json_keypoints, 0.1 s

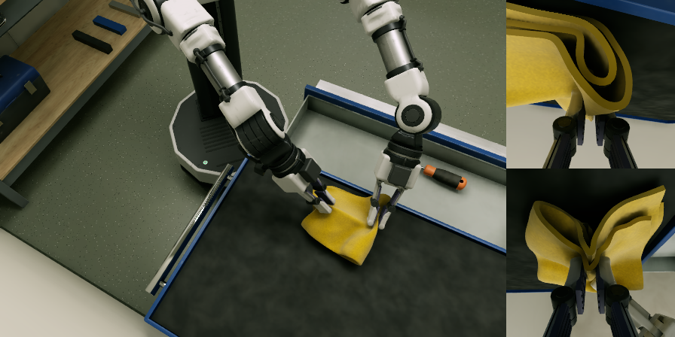R 809 78 1023, 44 47 -76, -73 68 -1, 9. L 868 167 1012, 54 -46 -70, 57 81 -9, 8. Camera 1087 -117 1766, -47 9 -88, 28 96 -5
{"right": {"points": [755.4, 21.7, 1114.8, 819.0, 68.2, 1023.2, 798.1, 87.7, 1023.1]}, "left": {"points": [803.1, 222.3, 1096.0, 876.3, 178.5, 1010.5, 860.5, 156.1, 1012.9]}}

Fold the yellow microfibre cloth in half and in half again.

{"right": {"points": [756.2, 21.5, 1124.3, 818.4, 69.7, 1032.9, 800.6, 86.2, 1032.7]}, "left": {"points": [804.0, 221.4, 1109.5, 876.7, 176.9, 1024.1, 862.3, 156.4, 1026.2]}}
